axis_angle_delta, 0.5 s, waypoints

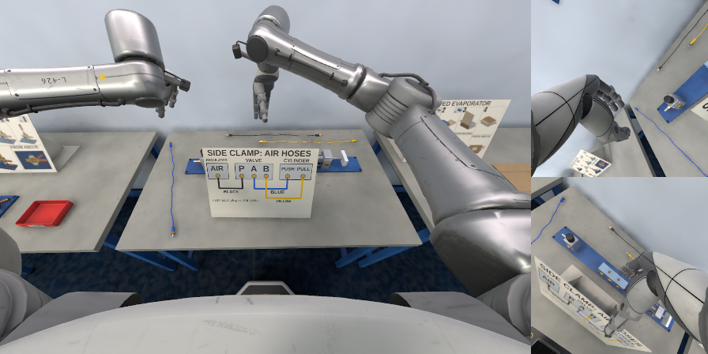R 652 19 353, -50 0 -87, 86 14 -49, 104, tips 9 -10 133, 25 112 135, 6 113 135, -11 113 131. L 619 304 407, 0 42 -91, -100 0 0, 42, tips 14 -22 134, 25 -80 136, 6 -80 135, -11 -81 131. Base. Head 0 53. Camera 131 2 714, 59 0 -80, 0 -100 0

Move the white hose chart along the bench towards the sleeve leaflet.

right position: -1.9 0.1 -3.3; gripper: 8.8; thumb: 0.2 1.0 0.1; index: 0.0 -1.0 0.0; middle: 0.0 -1.1 0.0; ring: 0.0 -1.1 0.0
left position: 0.0 0.0 0.0; rotation: 0.99 -0.02 -0.10 0.1; gripper: 4.3; thumb: 0.0 0.0 0.0; index: 0.0 0.0 0.0; middle: 0.0 0.0 0.0; ring: 0.0 0.0 0.0
base: 0.0 0.0 0.0
